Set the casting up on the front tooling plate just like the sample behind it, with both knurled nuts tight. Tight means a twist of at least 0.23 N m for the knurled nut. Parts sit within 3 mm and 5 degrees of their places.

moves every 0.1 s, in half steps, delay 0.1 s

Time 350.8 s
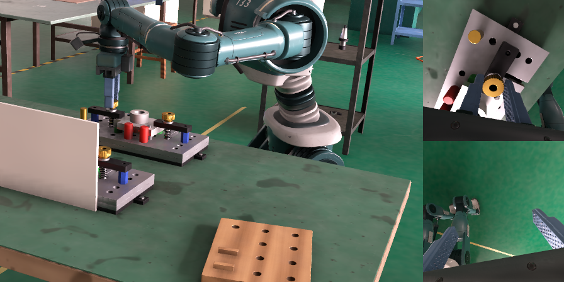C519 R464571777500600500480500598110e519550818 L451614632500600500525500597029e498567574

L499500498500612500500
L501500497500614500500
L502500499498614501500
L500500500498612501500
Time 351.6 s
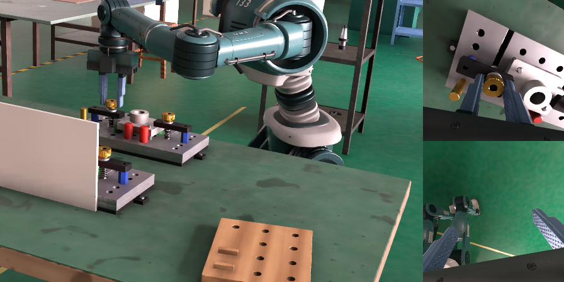C519 R464571777500600500480500598110e519550818 L451614632499600500595501469029e498568574

L500500500500614500500
L500500500499614498500
L501500502499612498500
L500500500499612498500
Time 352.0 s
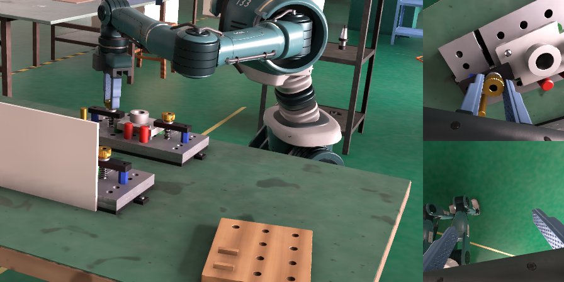C519 R464571777500600500480500598110e519550818 L450614632499600501541501409029e498567574

L500500500500612500500
L500500500500614500500
L502500499500606500500
L500500500500566500500
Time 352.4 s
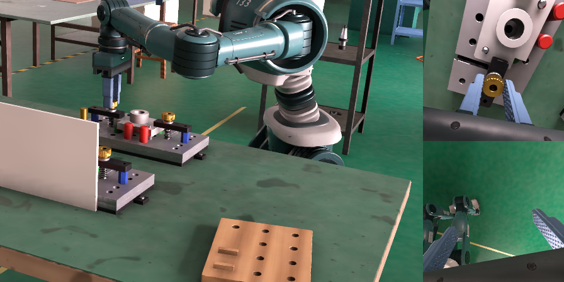C519 R464571777500600500480500598110e519550818 L450615633500600501462501408029e498567574

L500500500500526500500
hold
hold
L500500500498454501515e498492501
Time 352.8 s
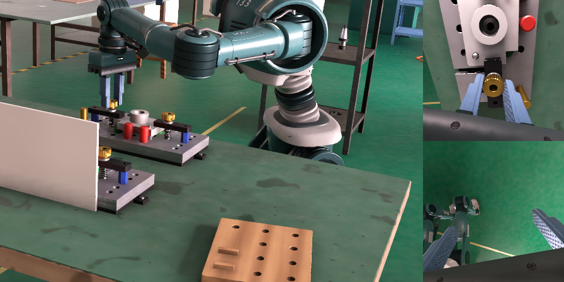C519 R464571777500600500480500598110e519550818 L450615633501600501436501423029e498568574

L500500500500410500508
L500500500500390500500
L500500500500388500500
L500500500500388500500
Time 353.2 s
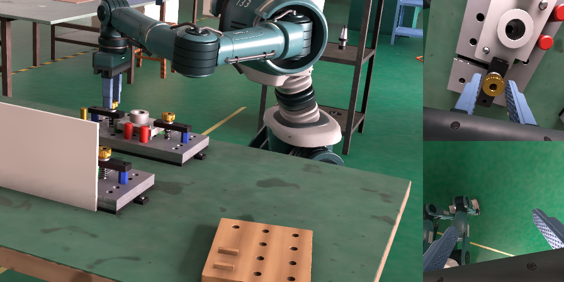C519 R464571777500600500480500598110e519550818 L450615632500600501483501401037e498567574

L500500500500388500500
L499500498500386500500
L500500500500386500500e500496500
L500500500502386499500
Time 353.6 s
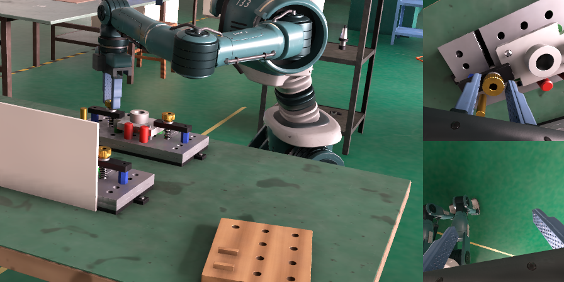C519 R464571777500600500480500598110e519550818 L450615632499600500560501420037e498567574

L500500500500386500500
L500500500500388500500
L501500502500388500500
L500500500500386500500
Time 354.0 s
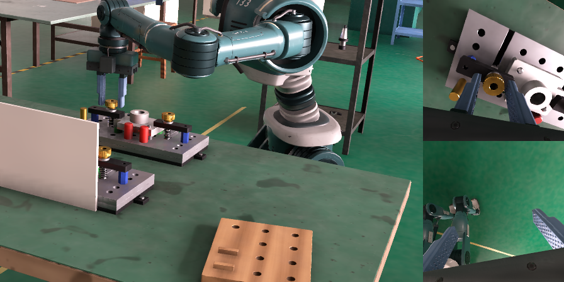C519 R464571777500600500480500598110e519550818 L451615632499600500599501490037e498567575

L500500500500386500500
L500500500500388500500e503494496
L502500499500388500500
L500500500500386500500
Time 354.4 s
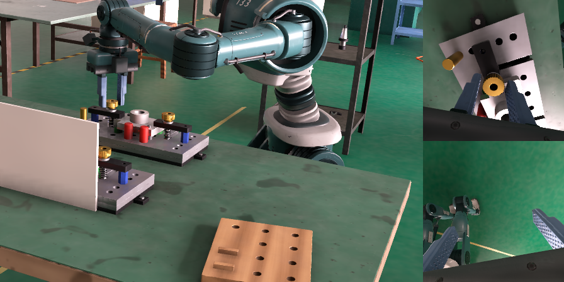C519 R464571777500600500480500598110e519550818 L451615632500600500575500566037e498567575

L500500500500388500500
L498500501500388500500
L500500500500386500500
L500500500500388500500
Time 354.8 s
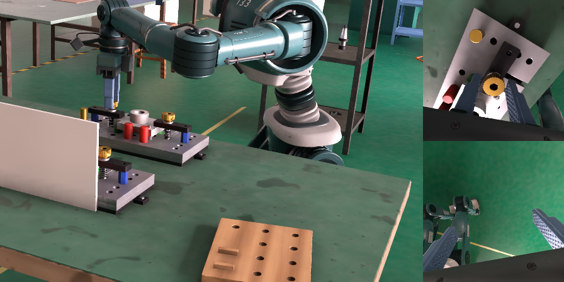C519 R464571777500600500480500598110e519550818 L451615632500600500503500600037e498567574

L499500498500388500500
L500500500500388500500
L500500500500386500500e500496500
L500500500500388500500
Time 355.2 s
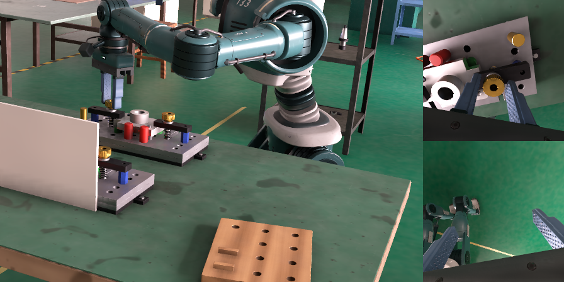C519 R464571777500600500480500598110e519550818 L451615632500600500429500570037e498568574

L498500501500388500500
L498500501502388499500
L500500500502402499463
L502500499499480498500
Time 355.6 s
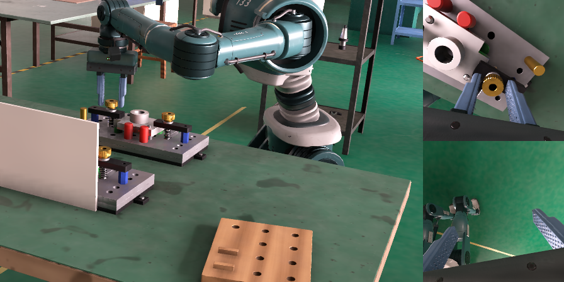C519 R464571777500600500480500598110e519549818 L450615633500600500400500495037e498568574

L502500499499562498500
L500500500500604500500
L500500500500612500500e501490497
L502500499500612500500
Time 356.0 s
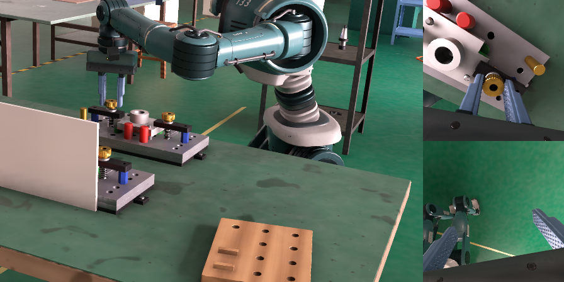C519 R464571777500600500480500598110e519549818 L450615633501600500402501518029e498568575

L502500499500612500500
L502500499500612500500
L502500499498614501500
L502500499498614501500
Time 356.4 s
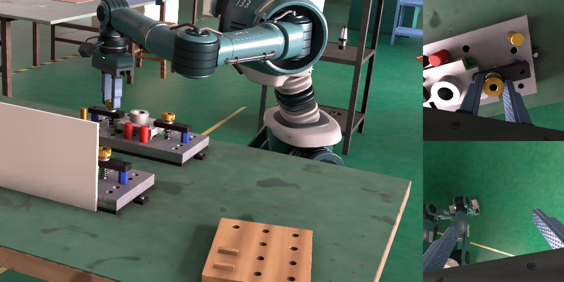C519 R464571777500600500480500598110e518550818 L451615633500600500446500584029e498567574

L502500499499614498500
L499500498499612498500
L499500498498612501500
L499500498498612501500
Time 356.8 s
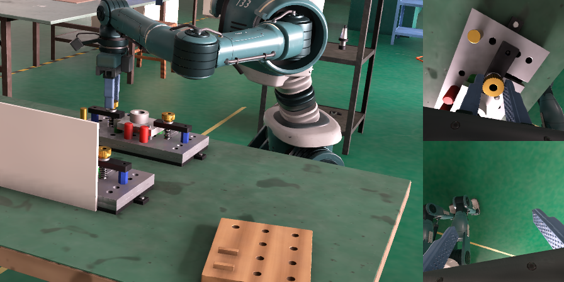C519 R464571777500600500480500598110e518550818 L451615632500600500525500597029e498568574

L499498498500612500500
L499500498500612500500e500492500
L500500500499612503500
L500500500499614503500
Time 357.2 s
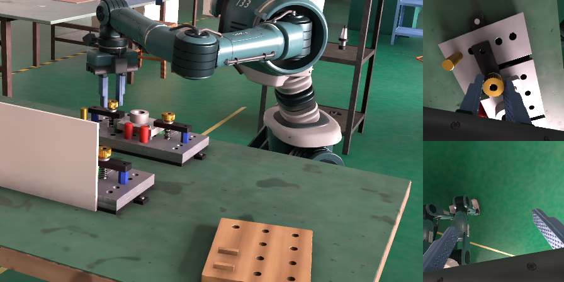C519 R464571777500600500480500598110e518550818 L451615632500600500587500549029e498567574

L499500498500614500500
L499500498500612500500
L500500500500612500500
L500500500498612501500
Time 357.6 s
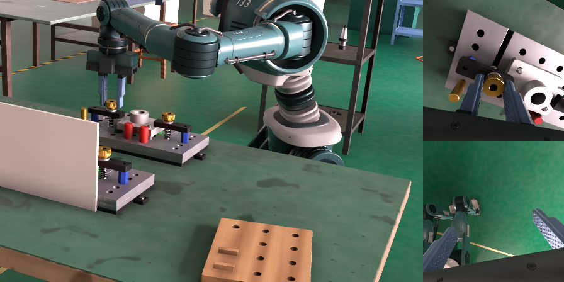C519 R464571777500600500480500598110e519550818 L451615632500600501595500468029e498567574

L498500501498614501500
L500500500500612500500
L500500500500612500500
L500500500500612500500
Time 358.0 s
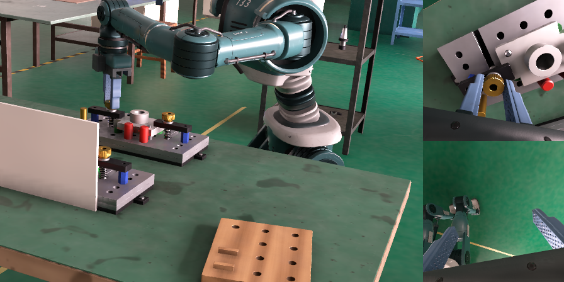C519 R464571777500600500480500598110e519550818 L450615632500600501542501409029e498567574

L500500500500612500500e500496500
L500500500500614500500
L500502500500604500500
L500502500500568500500
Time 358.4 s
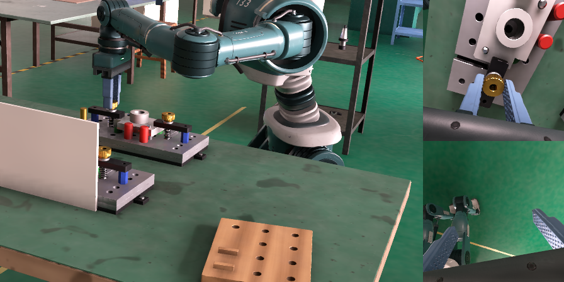C519 R464571777500600500480500598110e519550818 L450615632500600501462501407029e498567574

hold
hold
hold
L500500500500454500514
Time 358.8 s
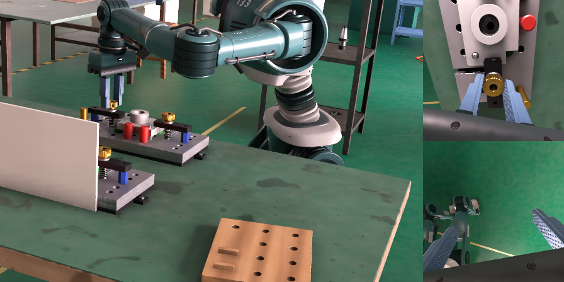C519 R464571777500600500480500598110e519550818 L450615633500600501437501423029e498567574

L500500500500410500508
L500500500499390498500
L500500500499388498500e498494501
L500500500500388500500
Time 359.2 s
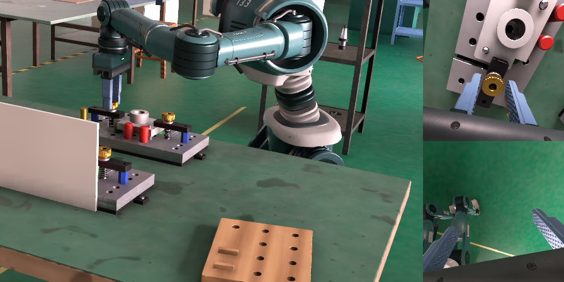C519 R464571777500600500480500598110e519550818 L450615632500600501483501401037e498568574

L499500498500386500500
L502500499500388500500
L500500500500386500500
L500500500500386500500
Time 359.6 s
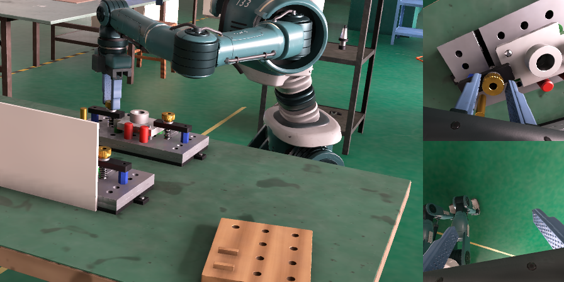C519 R464571777500600500480500598110e518550818 L450615632500600501560501420037e498567574

L500500500500386500500
L501500502500388500500
L501500502500388500500e500496500
L500500500500386500500
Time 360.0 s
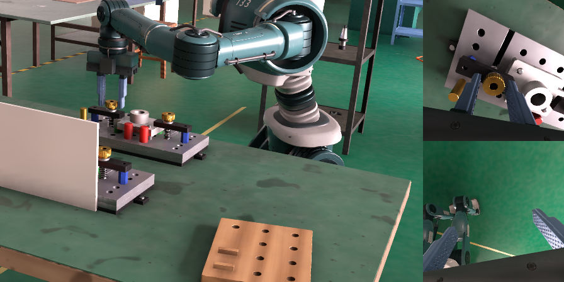C519 R464571777500600500480500598110e518550818 L451615632500600500599500490037e498568574

L500498500500388500500
L500500500500388500500
L500500500500386500500
L500500500500386500500
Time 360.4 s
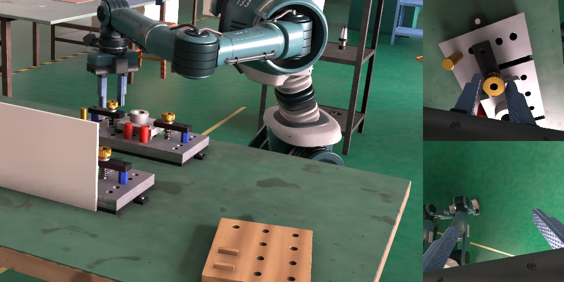C519 R464571777500600500480500598110e519550818 L451615632500600500575500566037e498568574

L500498500500388500500
L500498500500388500500e498492501
L500500500500388500500
L500500500500388500500
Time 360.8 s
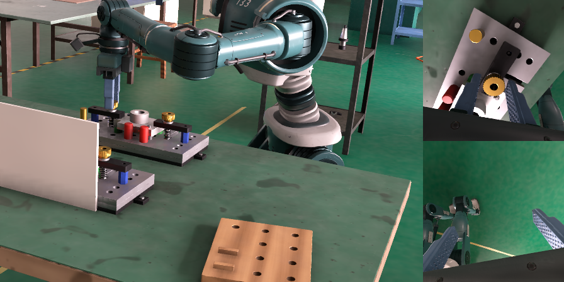C519 R464571777500600500480500598110e519550818 L451615632500600500503500600037e498567574

L500502500500388500500
L500502500500388500500
L500500500500388500500
L500500500500386500500
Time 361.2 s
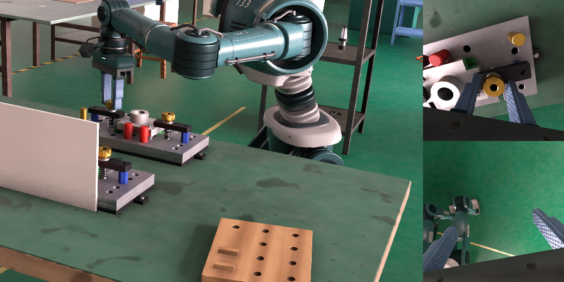C519 R464571777500600500480500598110e518550818 L451615633500600500429500570037e498568574

L500500500500386500500
L500500500502386499500
L500500500502404499463
L500500500499478498500
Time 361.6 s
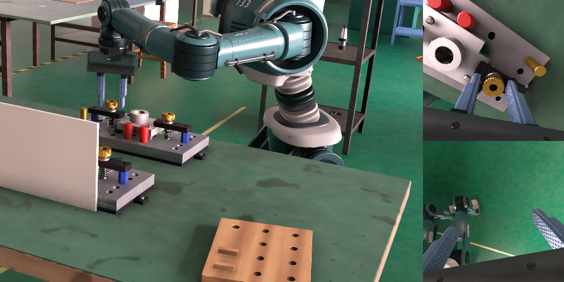C519 R464571777500600500480500598110e518550818 L451615633500600500400500496037e498568574

L500500500500560500500e500494500
L500500500500604500500
L500500500500612500500
L500500500500612500500
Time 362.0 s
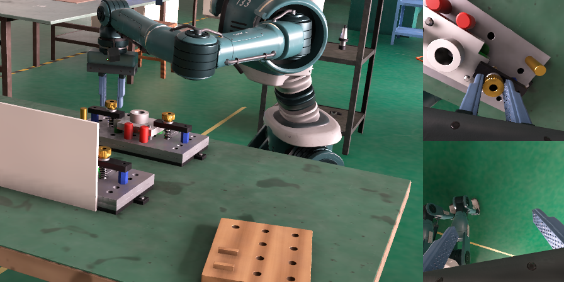C519 R464571777500600500480500598110e519550818 L451615633500600500402500518029e498568574

L500500500500614500500
L502500499500612500500
L502500499500612500500
L500500500500614500500
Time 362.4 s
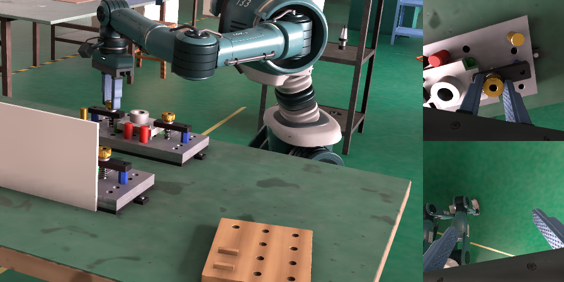C519 R464571777500600500480500598110e519550818 L451615633500600500446500584029e498568574

L500500500500614500500e498492501
L500500500500612500500
L502500499500612500500
L502500499498614501500
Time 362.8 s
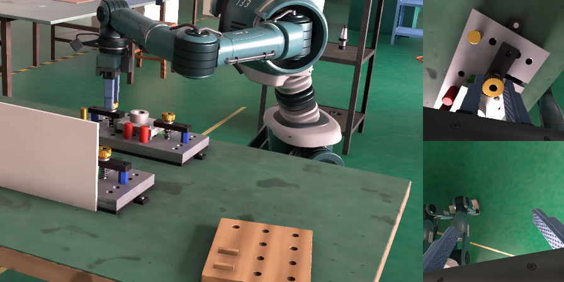C519 R464571777500600500480500598110e518550818 L451615633500600500524500597029e498567574

L502500499498614501500
L500500500500612500500
L499500498500612500500
L500500500500612500500
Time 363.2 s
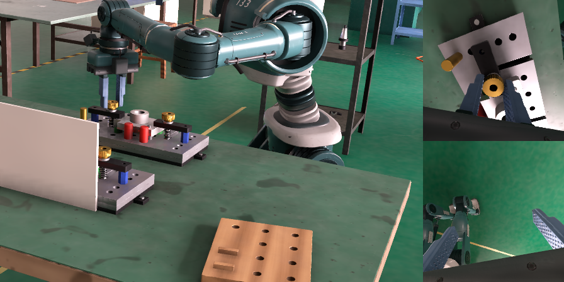C519 R464571777500600500480500598110e518550818 L451615632499600500588500548029e498568574

L500500500498612501500
L500500500498612501500
L499500498500614500500e500492500
L499500498500614500500
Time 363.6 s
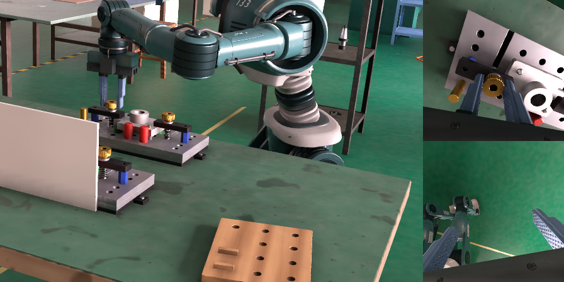C519 R464571777500600500480500598110e518550818 L451615632499600500595501469029e498568574

L500500500500612500500
L500502500498612501500
L500502500498614501500
L500502500500612500500
